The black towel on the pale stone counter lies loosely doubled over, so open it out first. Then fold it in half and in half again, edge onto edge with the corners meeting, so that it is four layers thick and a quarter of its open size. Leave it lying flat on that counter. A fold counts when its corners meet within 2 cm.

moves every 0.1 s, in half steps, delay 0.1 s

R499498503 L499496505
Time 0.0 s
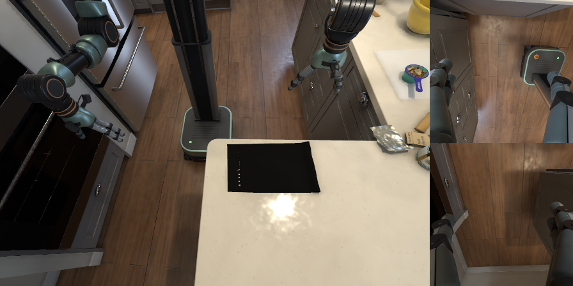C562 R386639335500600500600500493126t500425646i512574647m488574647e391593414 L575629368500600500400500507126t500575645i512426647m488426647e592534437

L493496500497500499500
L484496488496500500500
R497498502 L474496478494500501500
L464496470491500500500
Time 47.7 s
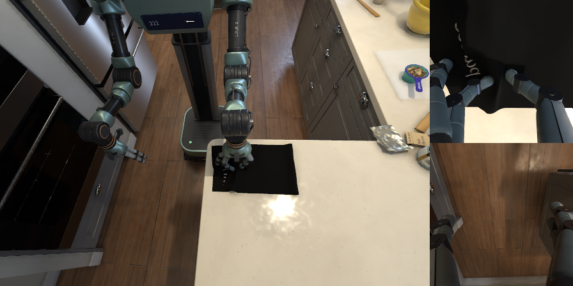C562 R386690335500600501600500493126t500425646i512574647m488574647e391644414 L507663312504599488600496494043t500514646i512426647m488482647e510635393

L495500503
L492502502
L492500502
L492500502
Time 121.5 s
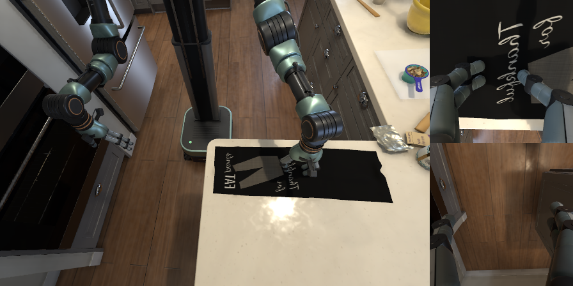C562 R386656335500600500600500493126t500425646i512574647m488574647e391611414 L557664307500599490400501509045t500532646i512469647m488470646e539593390

hold
L498502504
hold
hold
L498504504
Lm500499501
L498502504
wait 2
L498502504500500500500
L498504504499500498500
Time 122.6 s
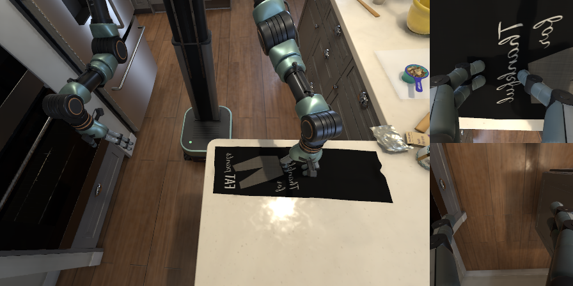C562 R386656335500600501600500493126t500425646i512574647m488574647e391611414 L557664307500599490400501509045t500532646i512469647m488470646e539593390

L498502504501500497500
hold
L499504503500500500500
hold
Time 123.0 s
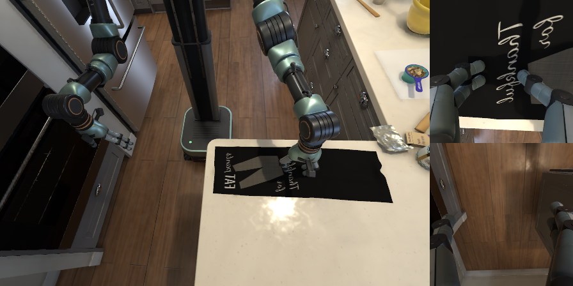C562 R386656335500600501600500493126t500425646i512574647m488574647e391611414 L557664307502599490400503509045t500531645i512469647m488469647e538593390

L499502505
hold
hold
hold
Lt500495500i500506500m500506500
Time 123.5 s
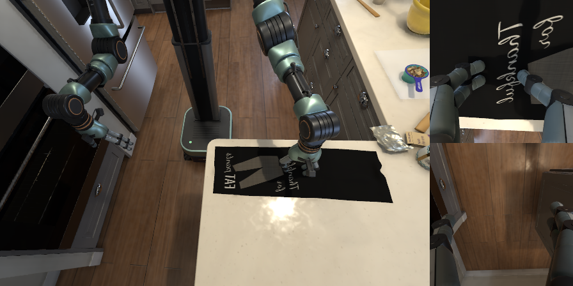C562 R386656335500600501600500493126t500425646i512574647m488574647e391611414 L557664307502599489400503509045t500531645i512469647m488469647e539594391

hold
Lt500495500i500506500
Lt500495500i500506500m500506500
Lt500495500i500506500m500506500
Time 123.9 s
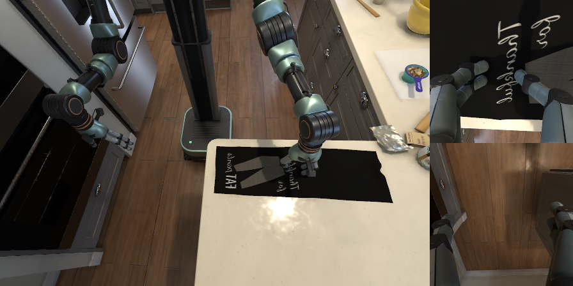C562 R386656335500600501600500493126t500425646i512574647m488574647e391611414 L557664307502599489400503509036t500527645i512475647m488472647e539594391

L498504504t500495500i500506500
Lt500495500i500506500m500506500
L496502505t500495500i500506500m500506500
Lt500495500i500506499m500507499
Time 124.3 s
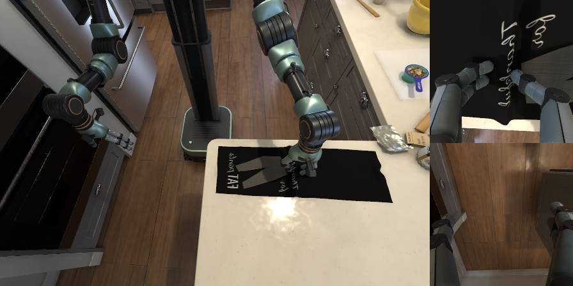C562 R386656335500600500600500493126t500425646i512574647m488574647e391611414 L558664307502599489400503509026t500521645i512482647m488475647e539593391

Lt500495500i500506499m500507499
Lt500495500i500506500
Lt500495500m500505500
Lt500495500i500505500m500505500
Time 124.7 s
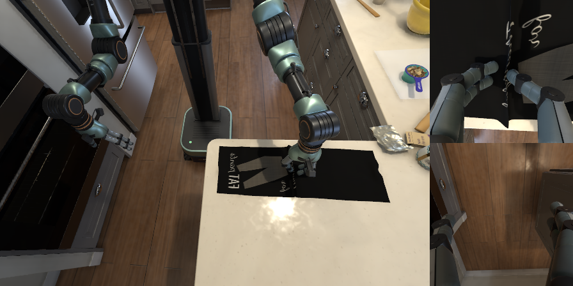C562 R386656335500600501600500493126t500425646i512574647m488574647e391611414 L557664307502599490400503509013t500515645i512489647m488481646e539594391

Lt500495500i500505500m500505500
L499504503t500495500i500506500m500505500
L498504504t500495500i500505500m500505500
Lt500495500i500506500m500505500
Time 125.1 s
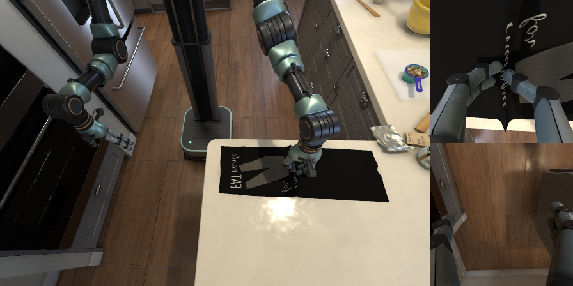C562 R386656335500600500600500493126t500425646i512574647m488574647e391611414 L557664307502599489400503509004t500510646i512494647m488484647e539593391

L496502505t500494500i500506500m500506500
Lt500498500i500506499
Lt500500499m500506499
L500504504m500506499
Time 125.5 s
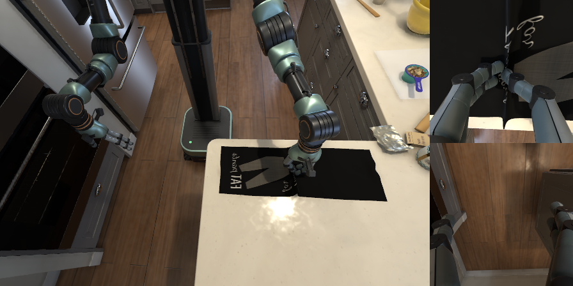C562 R386656335500600501600500493126t500425646i512574647m488574647e391611414 L557664307502599489400503509000t500508647i512496649m488488647e539594391

Lm500506499
hold
Lm500505500
Lm500505500
Lm500505500
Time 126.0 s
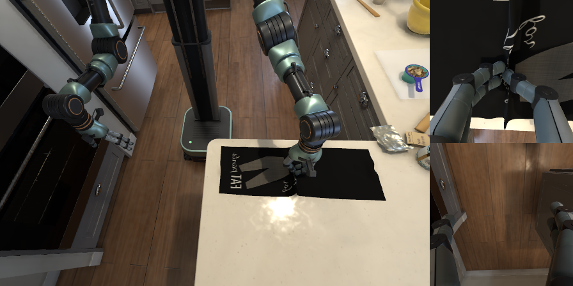C562 R386656335500600500600500493126t500425646i512574647m488574647e391611414 L558664307502599489400503509000t500510646i512497648m488494647e539593391

Lm500506500
Lt500497499i500504498m500502499
Lt500494497i500506497m500504497
L499498503500500500500t500490496i500508496m500507496
L498498504t500491496
L496500505
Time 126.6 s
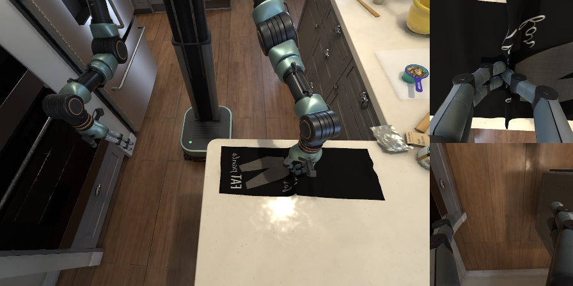C562 R386656335500600501600500493126t500425646i512574647m488574647e391611414 L558664307502599490400503509000t500509646i512498647m488496646e539593391

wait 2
Lt500493497m500505498
Lt500495498i500506498m500503499
Lt500494498i500506497
Li500507497m500504498
L498498504t500492497m500505498
L496492505t500491496i500508496
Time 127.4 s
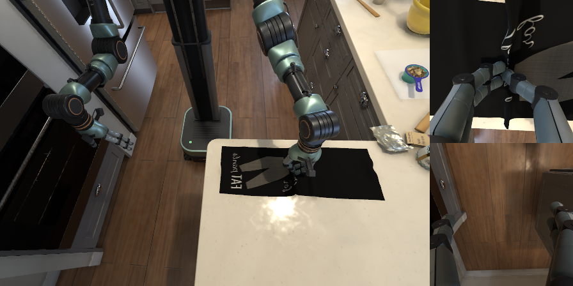C562 R386656335500600501600500493126t500425646i512574647m488574647e391611414 L557664307502599489400503509000t500509646i512498648m488496646e539594391

L493482504498500501500t500493497i500508497
L493472504t500495498i500506498m500503499
L491464505499500503500t500496498i500505498m500502499
L488460502497500502500
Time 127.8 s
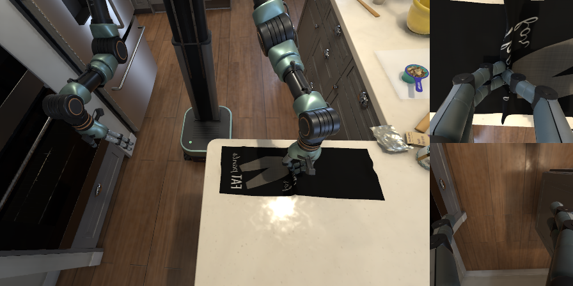C562 R386656335500600501600500493126t500425646i512574647m488574647e391611414 L556662308502599489400503509000t500509646i512498648m488496646e539595393

L483458503495500503500
L480460505497500502500
L477458504496500500500
L471460502496500500500
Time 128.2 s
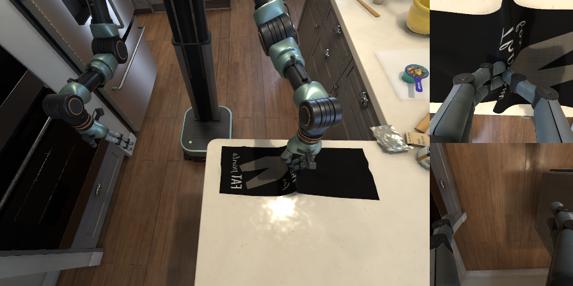C562 R386656335500600501600500493126t500425646i512574647m488574647e391611414 L553652308500599486400501509000t500510646i512498648m488496646e540597395

L470460503497500502500
L470462503495500503500
L466464505494500501500
L466466505496500500500
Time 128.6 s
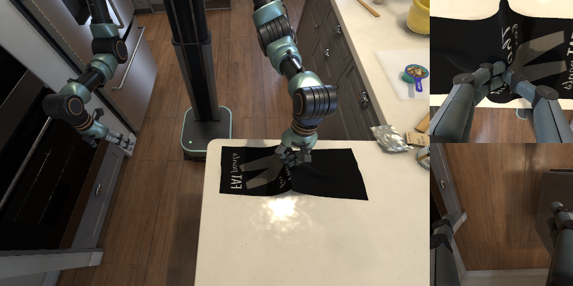C562 R386656335500600501600500493126t500425646i512574647m488574647e391611414 L547644308499598482400501509000t500510646i512498648m488496646e540599397

L464466502497500502500
L464464502497500502500
L468464504496500500500
L469464506494500501500
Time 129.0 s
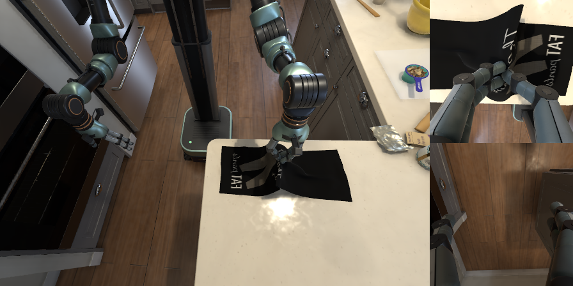C562 R386656335500600501600500493126t500425646i512574647m488574647e391611414 L539637308498598479400500508000t500510646i512498648m488496646e537601398

L471464505492500502500
L470464503491500500500
L468466504493500500500
L465464504493500500500
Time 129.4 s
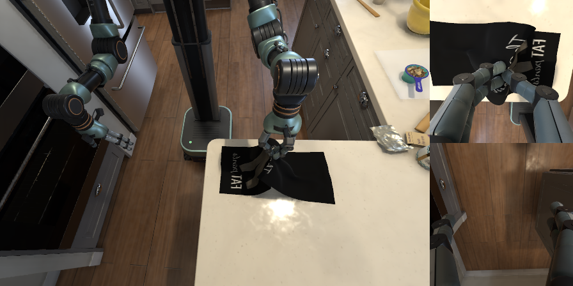C562 R386656335500600501600500493126t500425646i512574647m488574647e391611414 L532629309498596473400500508000t500510646i512498648m488496646e535602399

L465464504491500500500
L468464504492500502500
L468464504492500502500
L470464503491500500500
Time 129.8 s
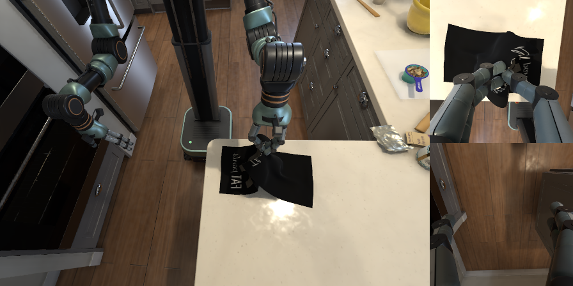C562 R386656335500600501600500493126t500425646i512574647m488574647e391611414 L525622309497595468400500508000t500510646i512498648m488496646e530604399

L470464503493500500500
L468462504493500500500
L468462504491500500500
L469462506491500500500
